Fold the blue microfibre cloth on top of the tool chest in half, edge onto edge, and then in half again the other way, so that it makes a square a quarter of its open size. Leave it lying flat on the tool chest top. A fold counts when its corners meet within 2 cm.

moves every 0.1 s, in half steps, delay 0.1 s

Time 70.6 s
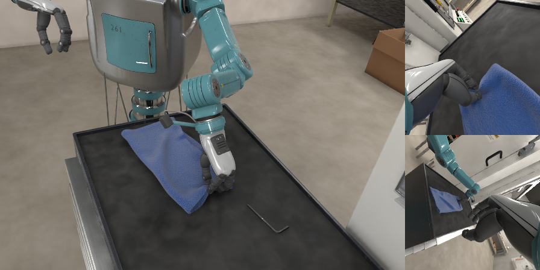C536 R420598463518588456588466466032t515523624i521570626m504570625e348549546 L519648399495600505441493580000t515470624i522455624m503457624e531616483

L505490495t503473491i497515492
L510476490
L511458488
L508446490
L506458493
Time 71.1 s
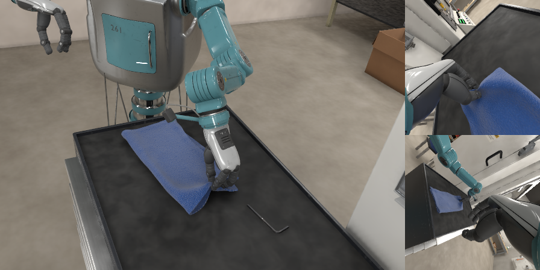C536 R420598463518588456588466466032t515523624i521570626m504570625e348549546 L521640397495600505441493580000t515468624i521453624m503457624e530611481

hold
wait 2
L500500500
hold
L500504500
L497518505
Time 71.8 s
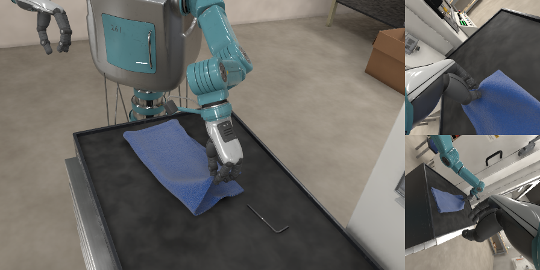C536 R420598463518588456588466466032t515523624i521570626m504570625e348549546 L522638397495600505441493580000t515468624i521453624m503457624e530609481

L494532509
L494534507
L497528503
L500518502
hold
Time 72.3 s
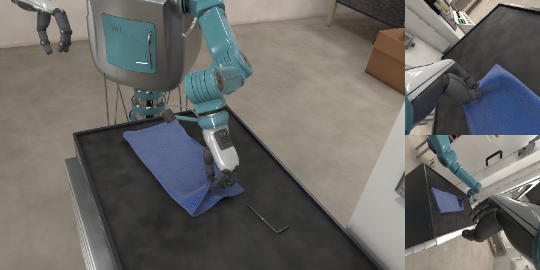C536 R420598463518588456588466466032t515523624i521570626m504570625e348549546 L521645398495600505441493580000t515468624i521453624m503457624e531614483

L500500500
hold
Lt503476491m502505497
Lt502485495i499505497m501496499
L498500502t500502499i500485501m500482501
Lt500512500i500474501m498472501
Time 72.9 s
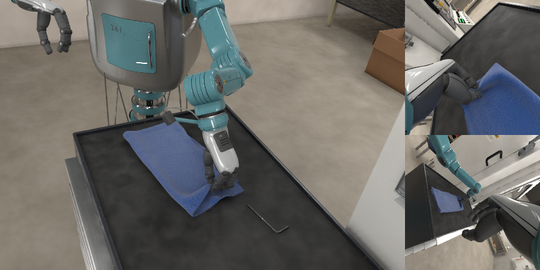C536 R420598463518588456588466466032t515523624i521570626m504570625e348549546 L521645398495600505441493580000t516468624i521451625m505453624e531614483

Lt500516501i500475500m499477501
Lt500512501m500485500
Li500494500
Lt500501500i500499500
hold
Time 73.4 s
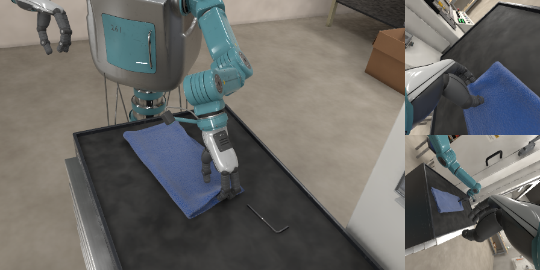C536 R420598463518588456588466466032t515523624i521570626m504570625e348549546 L520645398495600505441493580042t515482624i521425625m504425625e531614483

L500496500
L500492500
hold
hold
hold
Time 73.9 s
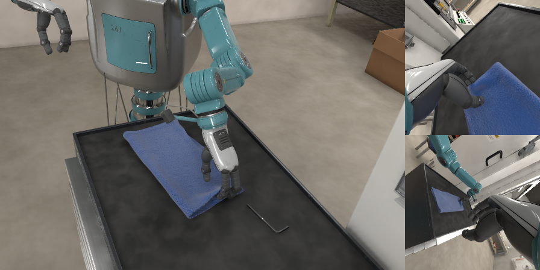C536 R420598463518588456588466466032t515523624i521570626m504570625e348549546 L520644398495600505441493580042t515482624i521425625m504425625e531614483

L508498490
L514496483502500500500
L514492483
L509490486
L506492493
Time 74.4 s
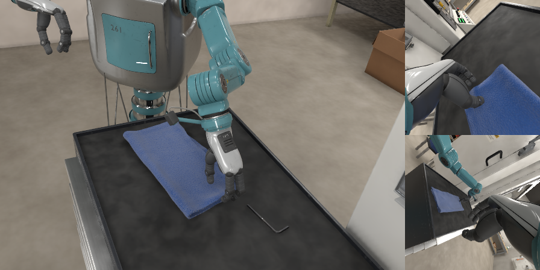C536 R420598462518588456588466466032t515523624i521570626m504570625e348549546 L523643395495600506441492580042t515482624i521425625m504425625e529610481

hold
hold
L500502500500500502500
hold
hold
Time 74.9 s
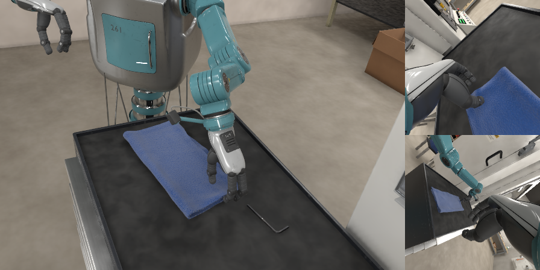C536 R420598463518588456588466466032t515523624i521570626m504570625e348549546 L523642395494600506441492580042t515482624i521425625m504425625e529610481

Lt500501500i500499500m500499500
L497510505500502498500
L492522510
L492528509
L497526503
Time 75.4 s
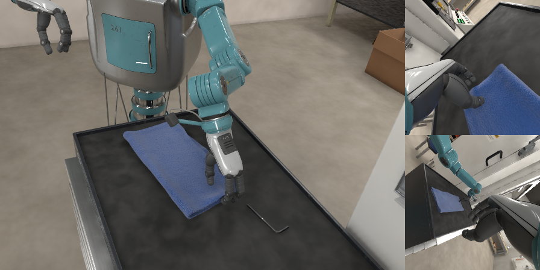C536 R420598463518588456588466466032t515523624i521570626m504570625e348549546 L522646396495600506441492581043t515482624i521424625m504424625e530613482

L498518502
L500514502
L500512502
hold
Lt500501501i500499501
hold
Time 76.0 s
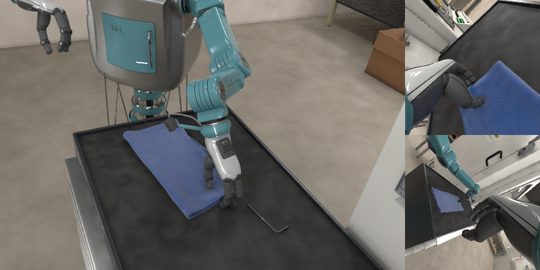C536 R420598463518588456588466466032t515523624i521570626m504570625e348549546 L522648396495600505441493581043t515482625i521424626m504424625e530614482

hold
Lt500495500i500505500m500504500
L500512500504500501500
L500512500505500503500t500494500i500506500m500504501
Lt500494500i500506500m500504501
L500512502506500501500t500495500i500506500m500505500
L500512502506500501500t500494500i500507500m500506500
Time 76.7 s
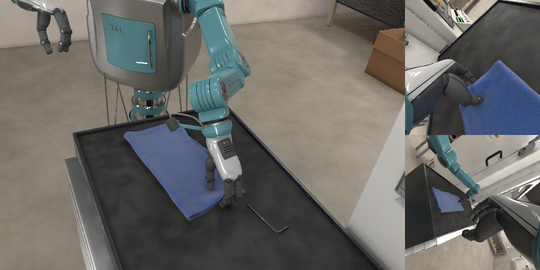C536 R420598463518588456588466466032t515523624i521570626m504570625e348549546 L522648396494600507441491580032t515477625i521429626m504430626e529613482

L500512502506500501500t500494499i500507499m500506499
L500512502506500501500t500493499i500508499m500506499
L500512502505500503500i500507500m500506500
Lt500495500
L500512502504500501500i500505500m500504500
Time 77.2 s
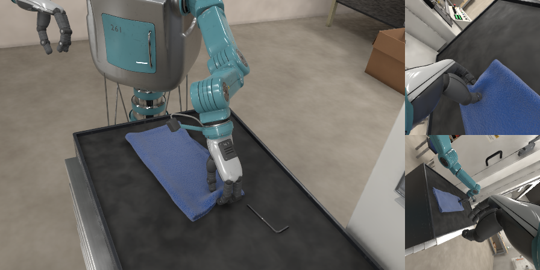C536 R420598463518588456588466466032t515523624i521570626m504570625e348549546 L522648396492599509441488580018t515471624i521436626m504439625e528612481

L500512502506500501500t500495500i500507500m500505500
Lt500494500i500507500m500505500
Lt500494500i500507500m500505500
Lt500493499i500508499m500506499
Lt500498499i500508499m500506500
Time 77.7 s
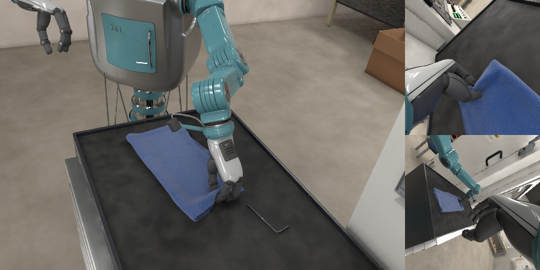C536 R420598463518588456588466466032t515523624i521570626m504570625e348549546 L522648396491599511441486580007t515467625i522445626m504446626e528611481

Lt500498499i500508498m500506499
Li499507498m500506499
Lt501491498i499506498m500502498
Lt502481494i498511495m500505497
Lt503472489i498518492m501508495
Lt503470488i498519491m501509495
hold
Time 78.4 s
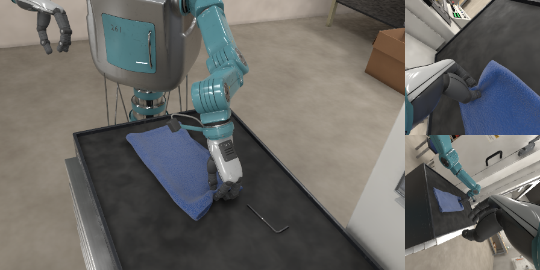C536 R420598463518588456588466466032t515523624i521570626m504570625e348549546 L522648396491599511441486580003t515467625i521449626m504449625e528611481

hold
L497504505
L493494513
L488480520498500498500
L482466525497500497500
L482460527
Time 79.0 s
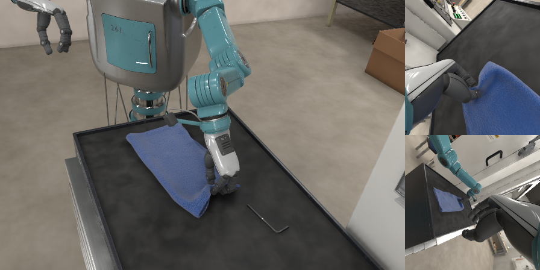C536 R420598463518588457588466466032t515523624i521570626m504570625e348549546 L520644400493599510441488580002t515466625i521449626m504449625e530613482

L482462527498500500500
L486474519
L494488509500500498500
hold
hold
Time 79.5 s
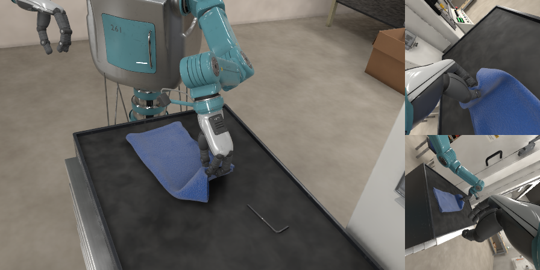C536 R420598463518588456588466466032t515523624i521570626m504570625e348549546 L517638404494599509441489580002t515466625i521449626m504449625e532614483

hold
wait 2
L489484514498500500500
L480466528
L473454539497500497500
L470450545495500495500
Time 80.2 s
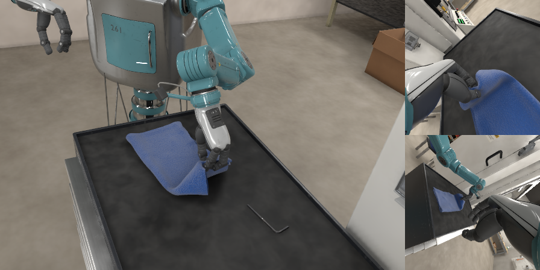C536 R420598463518588456588466466032t515523624i521570626m504570625e348549546 L514633408494600507441491580002t515466625i521449626m504449625e533614483

L468450546493500494500
L465448548491500494500e525474499
L464466552490500492500e551446503
L465492558488500489500e558442508
L465514558491500492500e543454509
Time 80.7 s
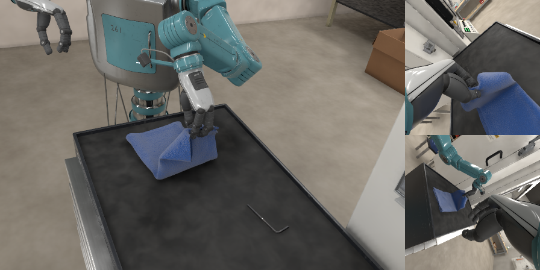C536 R420598463518588457588466466032t515523624i521570626m504570625e348549546 L505622421501600498441503581002t515466624i521449626m504449626e541606484

L464526554e525466505
L468528544e514478503
L476524536e506486501
L485516521e504494501
Le502496500
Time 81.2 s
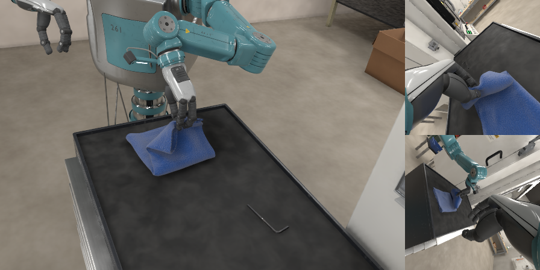C536 R420598463518588456588466466032t515523624i521570626m504570625e348549546 L498628433504600495441507580002t514466624i521449626m504448626e545601485

hold
L500500500
hold
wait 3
L497502503498500500500
L488512520e500488498
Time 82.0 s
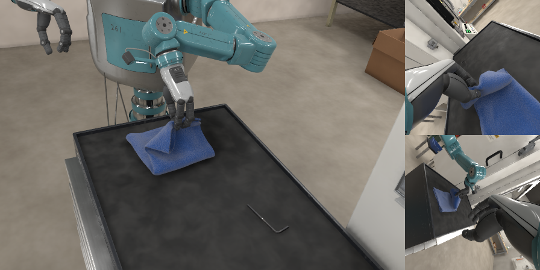C536 R420598463518588456588466466032t515523624i521570626m504570625e348549546 L497628433504600495441506580002t514466624i521449626m504448626e545601485

L476526538497496497500e497476493
L473540547e495482495
L474550546497496497500e491490494
L481550533e489492494
L488542518498498498500e491496494
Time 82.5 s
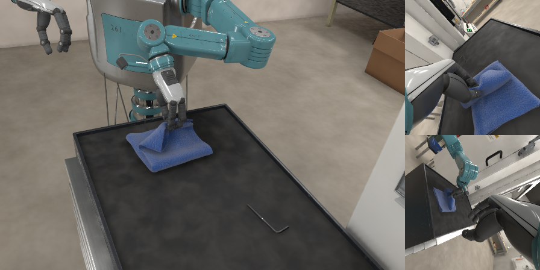C536 R420598463518588456588466466032t515523624i521570626m504570625e348549546 L491638443506599492439510578002t514466624i521449626m504448626e544597484

L496526507e497498497
hold
L500500500
hold
hold
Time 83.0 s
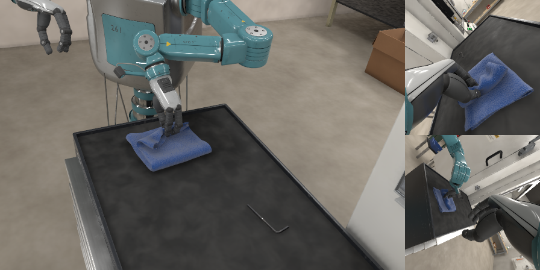C536 R420598463518588456588466466032t515523624i521570626m504570625e348549546 L491642445507599491439511578002t514466624i521449626m504448626e543596483

L500500502503500503500t503481493i499510495m500503497
L499500504505500503500t501499498i500491500m500490499e504490501
L499502506505500503500t501511500i500481501m500486499e504486501
L498502508503498503500t501514500i500481499m500483500e502488500
L496502511503500503500t500514501i500485499m500487501e500490500
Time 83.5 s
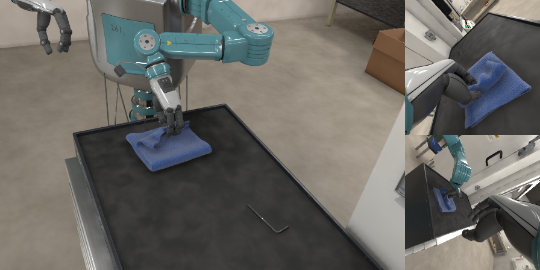C536 R420598463518588456588466466032t515523624i521570626m504570625e348549546 L490643446504600495438507578024t515473624i521433626m504434625e544594483

L493502513503500503500t500506500i500495499m500494500e500490498
L491502514503500503500t500501500m500499500e498490498
L486500516503502503500e497490497
L486498519i500501500e493488496
L485498521502502500500e491488494
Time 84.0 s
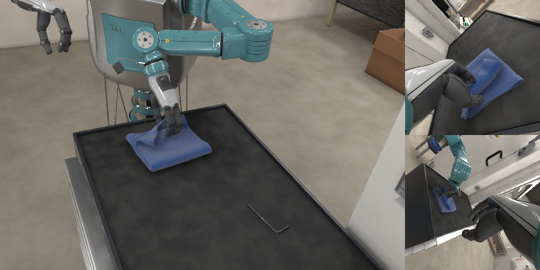C536 R420598463518588456588466466032t515523624i521570626m504570625e348549546 L487643451502600497439503579035t515478624i521428625m504429625e543592483

L486494517502502500500e493486494
L488490516502504502500e497484497
L489480514502506502500e498474500
L492472510502508500500e504464501
L495460505502512500500e507456506
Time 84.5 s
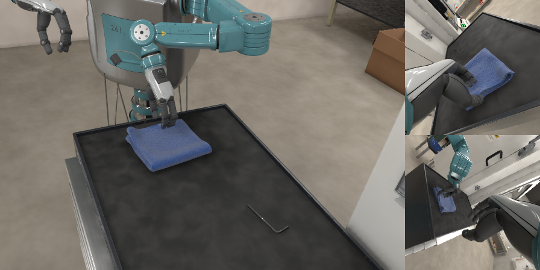C536 R420598463518588456588466466032t515523624i521570626m504570625e348549546 L484639455501600498442502582035t515478624i521428625m504429625e541585482

L500456500502516500500e512456511
L502468500
L502488500500504500500
hold
hold
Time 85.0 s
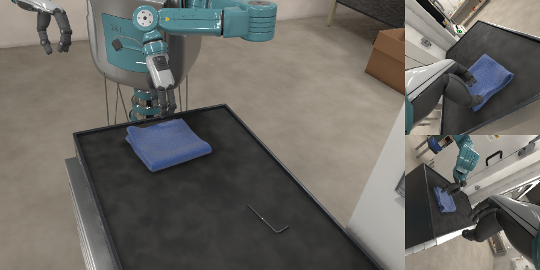C536 R420598462518588457588466466032t515523624i521570626m504570625e348549546 L484632455501600499449501586035t515478624i521428625m504429625e543579483

L527502506500490500500e516486512
L556506514500480500500e538488522
L580512519502476502500e556504534
L588520521502476500500e568514543
L576530518502484500500e555522540
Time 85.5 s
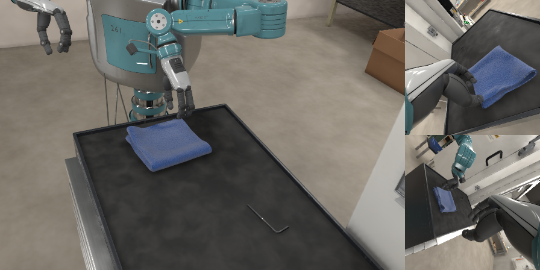C536 R420598462518588457588466466032t515523624i521570626m504570625e348549546 L499635458500600500436500577035t515478624i521428625m504429625e555580490

L555546518500492500500e540526531
L528550510e523524517
L510540502
L503524503
hold
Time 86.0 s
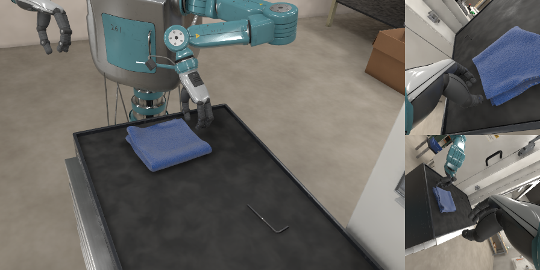C536 R420598463518588456588466466032t515523624i521570626m504570625e348549546 L507645461500600500433500574035t515478624i521428625m504429625e561584495

hold
hold
hold
hold
L495500495
